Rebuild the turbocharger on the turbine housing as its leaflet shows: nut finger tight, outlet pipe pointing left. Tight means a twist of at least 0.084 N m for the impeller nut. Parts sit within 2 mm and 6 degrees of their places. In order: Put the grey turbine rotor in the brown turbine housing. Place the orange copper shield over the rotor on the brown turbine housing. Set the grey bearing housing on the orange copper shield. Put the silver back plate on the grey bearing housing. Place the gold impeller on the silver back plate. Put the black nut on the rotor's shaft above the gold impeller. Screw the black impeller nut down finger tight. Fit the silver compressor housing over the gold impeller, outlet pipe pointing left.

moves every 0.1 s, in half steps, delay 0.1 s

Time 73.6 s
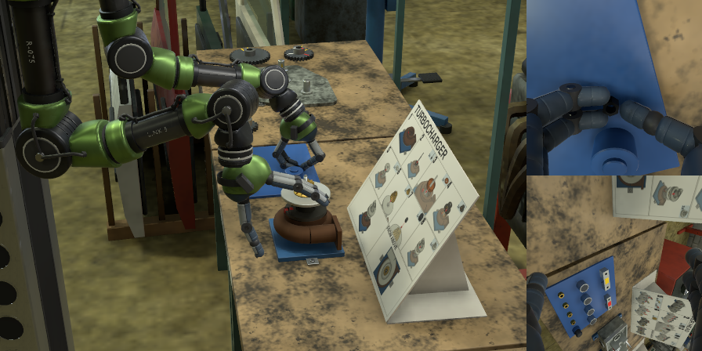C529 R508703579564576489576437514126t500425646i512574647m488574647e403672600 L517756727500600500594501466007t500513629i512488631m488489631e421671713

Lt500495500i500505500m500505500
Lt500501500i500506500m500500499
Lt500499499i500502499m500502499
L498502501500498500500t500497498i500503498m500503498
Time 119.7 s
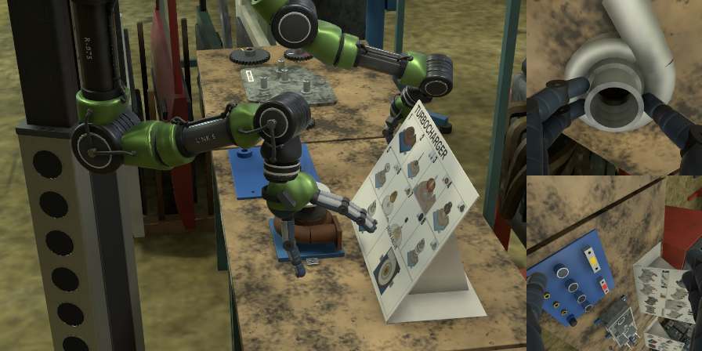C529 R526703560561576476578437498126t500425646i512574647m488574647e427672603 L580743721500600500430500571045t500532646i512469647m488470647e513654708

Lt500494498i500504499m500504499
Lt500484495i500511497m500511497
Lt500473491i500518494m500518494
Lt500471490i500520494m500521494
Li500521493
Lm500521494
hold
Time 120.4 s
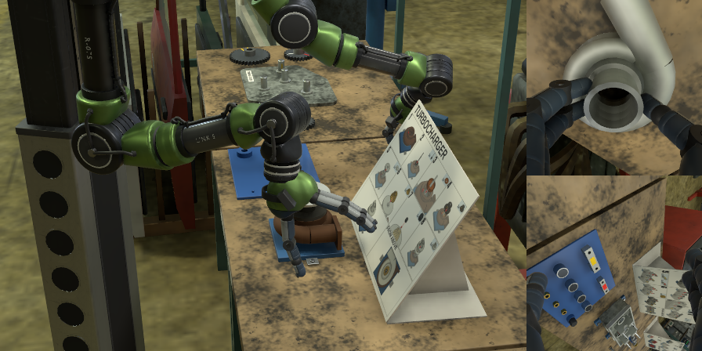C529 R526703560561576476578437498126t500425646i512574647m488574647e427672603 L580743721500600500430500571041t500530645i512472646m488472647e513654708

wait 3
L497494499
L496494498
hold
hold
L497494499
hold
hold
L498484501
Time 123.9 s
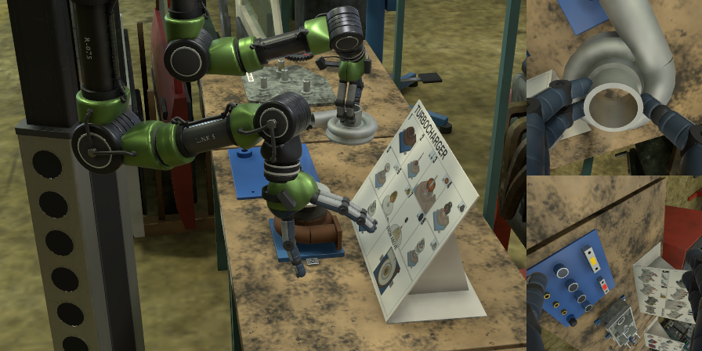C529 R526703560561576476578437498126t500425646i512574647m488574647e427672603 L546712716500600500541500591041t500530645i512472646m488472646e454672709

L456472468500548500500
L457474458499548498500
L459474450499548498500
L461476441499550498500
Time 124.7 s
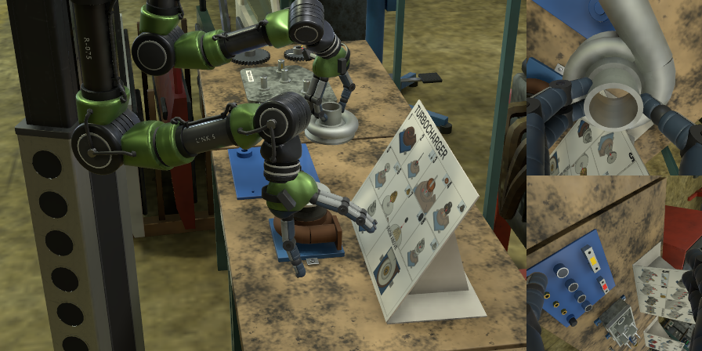C529 R526703560561576476578437498126t500425646i512574647m488574647e427672603 L534704701500600500582500557041t500530645i512472646m488472646e438670714

L463480424500548500500
L465480423497550499500
L463480424497550499500
L463478424498550501500
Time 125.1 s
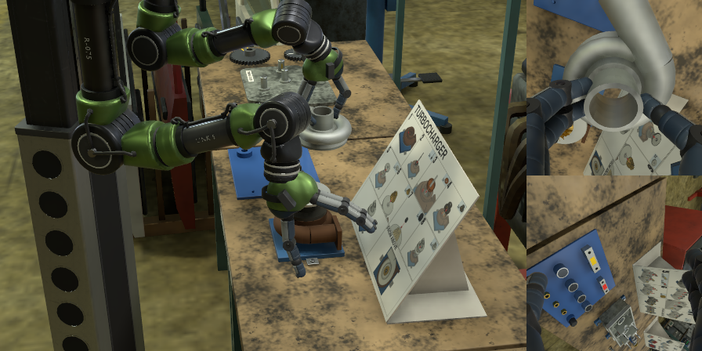C529 R526703560561576476578437498126t500425646i512574647m488574647e427672603 L528702688500600501594500533041t500530645i512472646m488472646e436669719

L463480424498548501500
L469482426498548501500
L473486425497548499500
L479490427499548498500
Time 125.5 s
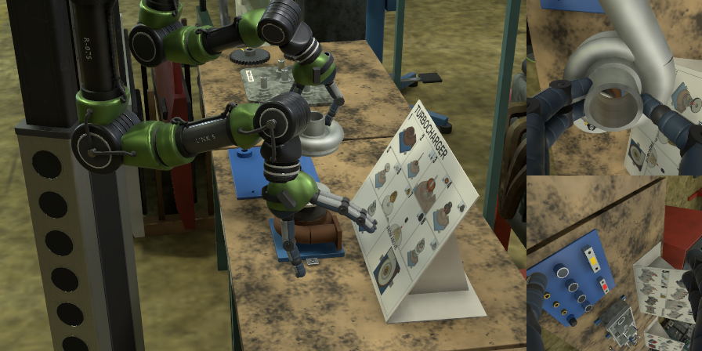C529 R526703560561576476578437498126t500425646i512574647m488574647e427672603 L523699676500600501600500506041t500530645i512472646m488472646e437669722

L482496425499550498500
L484500428500550500500
L486502427498548501500
L488504431498548501500
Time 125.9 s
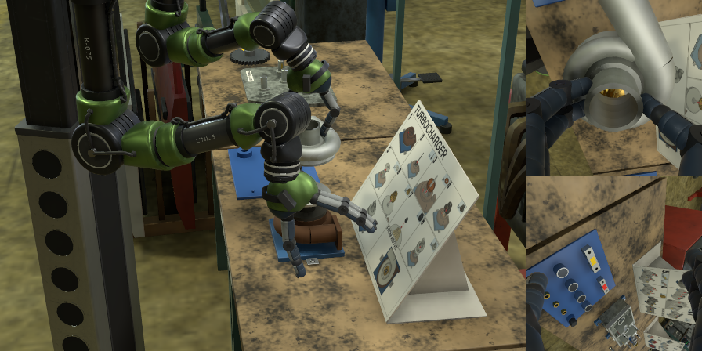C529 R526703560561576476578437498126t500425646i512574647m488574647e427672603 L520699664500600501598500479041t500530645i512472646m488472646e441669723

L488508435498544501500
L490518450498536501500
L491530464497526499500
L493540481497516499500
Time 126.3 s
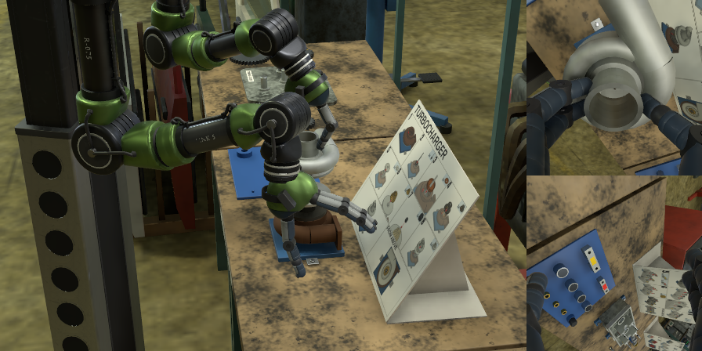C529 R526703560561576476578437498126t500425646i512574647m488574647e427672603 L518701654500600501589501455041t500530645i512472646m488472646e445670721

L493544492
L497536499
L498526501500500500500
hold
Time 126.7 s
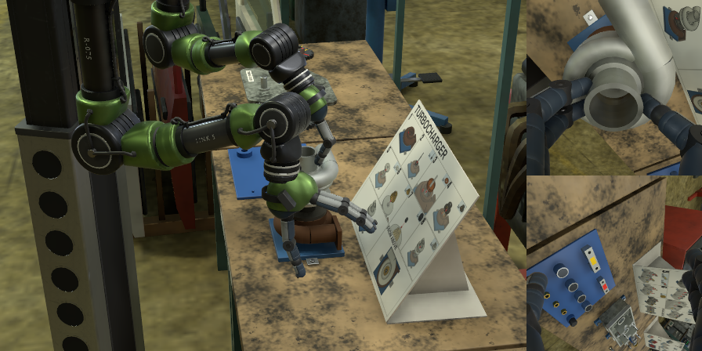C529 R526703560561576476578437498126t500425646i512574647m488574647e427672603 L518708651500600500586500449041t500530645i512472646m488472646e444670722

L498504501
hold
hold
hold
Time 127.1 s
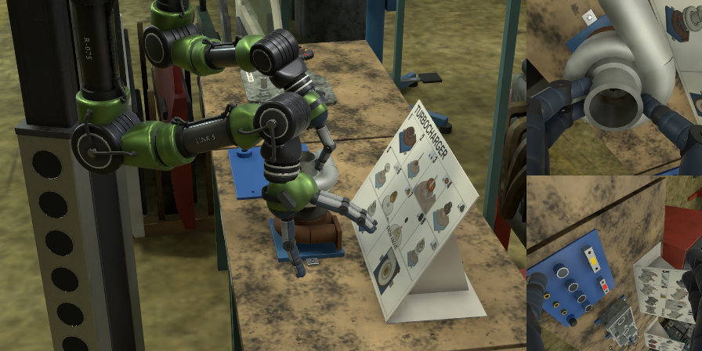C529 R526703560561576476578437498126t500425646i512574647m488574647e427672603 L518710651500600500586501449041t500530645i512472646m488472646e444670722

hold
hold
L498498501
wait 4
L497498502497500499500
L497502502494502501500
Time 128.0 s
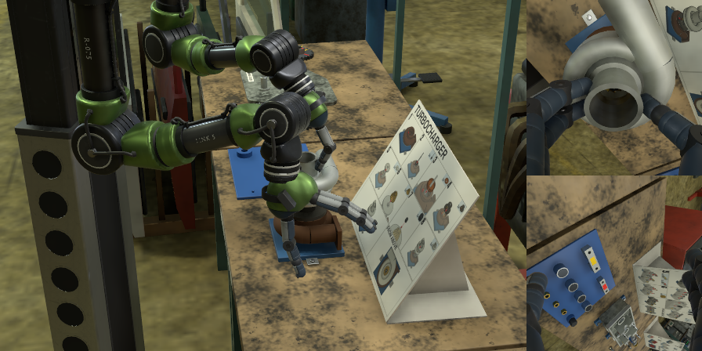C529 R526703560561576476578437498126t500425646i512574647m488574647e427672603 L518710651500600500586501449041t500530645i512472646m488472646e444670722

L497508502
L497512502494502501500
L496516500
L497516499
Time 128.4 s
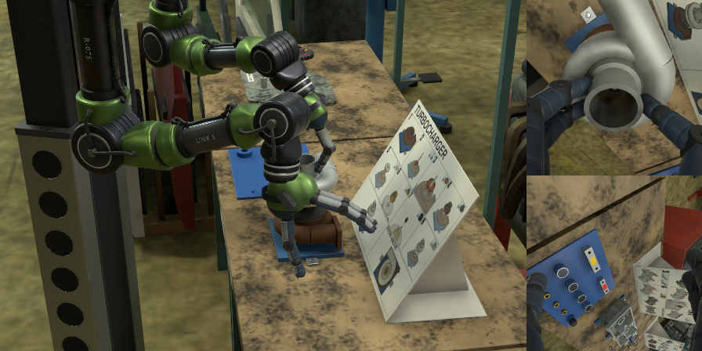C529 R526703560561576476578437498126t500425646i512574647m488574647e427672603 L518712651499600498586500449041t500530645i512472646m488472646e443670723

L497514499
L497512499
L497508502
L497506502
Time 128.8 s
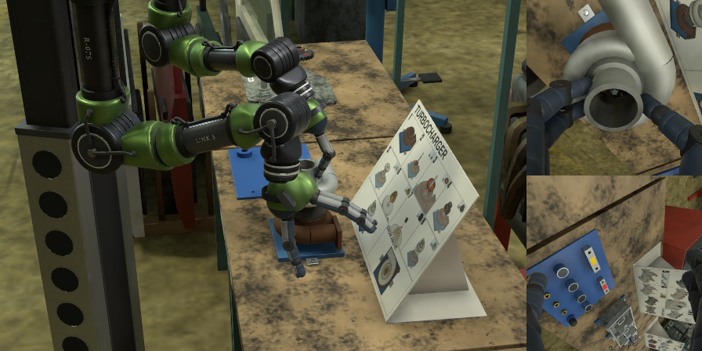C529 R526703560561576476578437498126t500425646i512574647m488574647e427672603 L518715651499600497586499448041t500530645i512472646m488472646e442670723

hold
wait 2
L498496501
hold
hold
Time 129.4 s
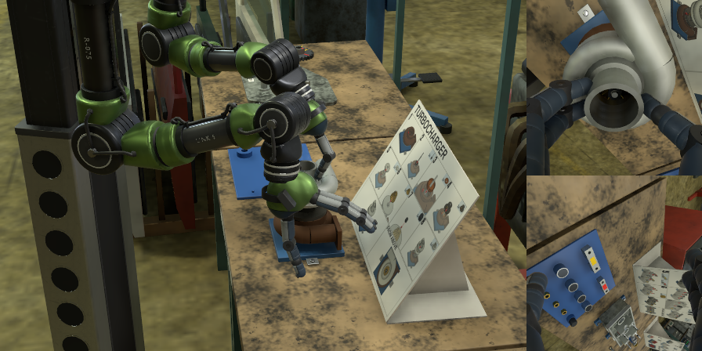C529 R526703560561576476578437498126t500425646i512574647m488574647e427672603 L518715651499600497586499448041t500530645i512472646m488472646e442670723

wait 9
L497498499t500479494i500517495m500517495
L497504499t500492499i500507499m500507499
L497498499502500499500t500501500i500499500m500499500
L497488499t500502500i500498500m500498500
L497468499504500500500t500503500i500497500m500497500
L497446499506500499500t500503500i500497500m500496500
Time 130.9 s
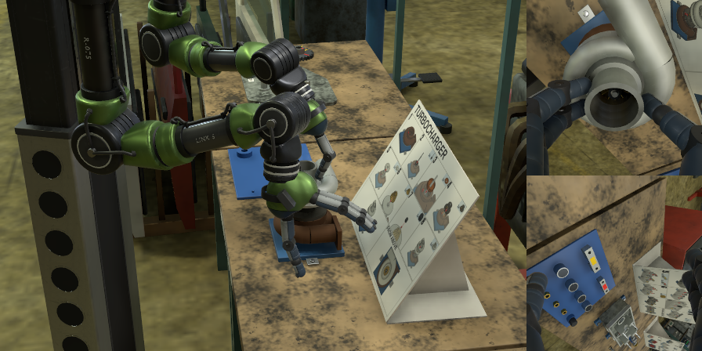C529 R526703560561576476578437498126t500425646i512574647m488574647e427672603 L518715651499600497586499449045t500532645i512470647m488470646e443670723

L497424499t500511500i500488500m500489500
L497412499503500498500t500514500i500484500m500485500
L497416499i500487500m500487500
L497432499
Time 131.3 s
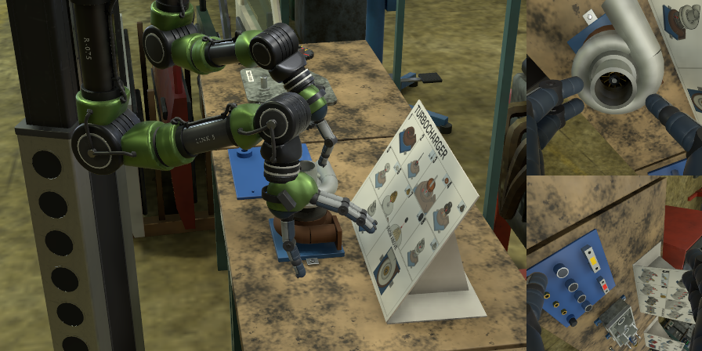C529 R526703560561576476578437498126t500425646i512574647m488574647e427672603 L518705651500600500586500448064t500542645i512460647m488461647e445670722

L496456500
hold
hold
hold
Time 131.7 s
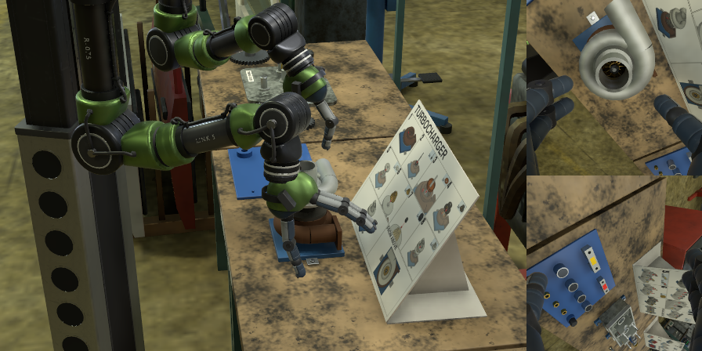C529 R526703560561576476578437498126t500425646i512574647m488574647e427672603 L517696651500600500586500449077t500547645i512453647m488453646e447671720

hold
hold
L498500501
hold
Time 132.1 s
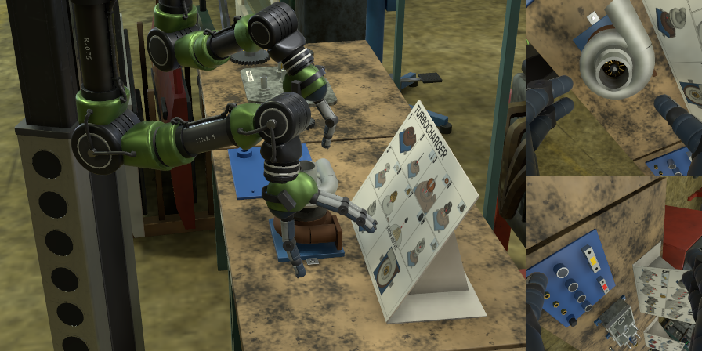C529 R526703560561576476578437498126t500425646i512574647m488574647e427672603 L517696651500600500586500448077t500547645i512453647m488453646e447671719

hold
hold
hold
hold
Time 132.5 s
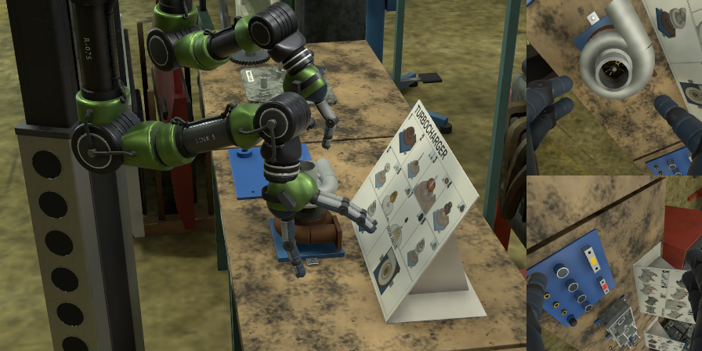C529 R526703560561576476578437498126t500425646i512574647m488574647e427672603 L517696651500600500586500448077t500547645i512453647m488453646e447671719

done
